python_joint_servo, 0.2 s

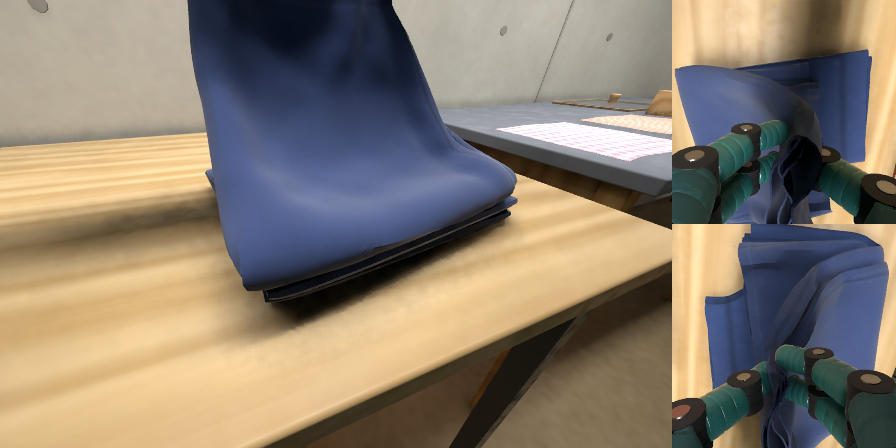R joints 107 69 -50 112 -76 108 58, 451 -179 228, 5 1 -100, -97 -23 -5, 0, tips 0 -11 146, 12 3 146, -12 5 147. L joints 129 37 -72 97 106 -95 -89, 428 -44 215, 5 0 -100, 100 2 5, 0, tips 0 11 146, 12 -5 147, -12 -5 147. Torso joints 400. Base. Head -20 32. Camera 182 -31 148, 80 -29 -53, -34 -94 0
right.servo_j([1.873, 1.196, -0.865, 1.957, -1.326, 1.883, 1.018])
right.gripper.move(0.000)
right.move_thumb(0.000, -0.011, 0.146)
right.move_index(0.012, 0.003, 0.146)
right.move_middle(-0.012, 0.005, 0.147)
left.servo_j([2.253, 0.645, -1.249, 1.685, 1.849, -1.664, -1.561])
left.gripper.move(0.000)
left.move_thumb(0.000, 0.011, 0.146)
left.move_index(0.012, -0.005, 0.147)
left.move_middle(-0.012, -0.005, 0.147)
torso.move(0.400)
base.move(0.000, 0.000, 0.000)
head.move(-0.349, 0.559)

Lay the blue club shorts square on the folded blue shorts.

right.servo_j([1.924, 1.161, -0.980, 1.851, -1.318, 1.858, 0.956])
right.move_thumb(0.000, 0.021, 0.126)
right.move_index(0.012, -0.020, 0.133)
right.move_middle(-0.012, -0.020, 0.133)
left.servo_j([2.219, 0.637, -1.257, 1.609, 1.863, -1.674, -1.636])
left.move_thumb(0.000, -0.006, 0.138)
left.move_index(0.012, 0.008, 0.141)
left.move_middle(-0.012, 0.008, 0.141)
torso.move(0.401)
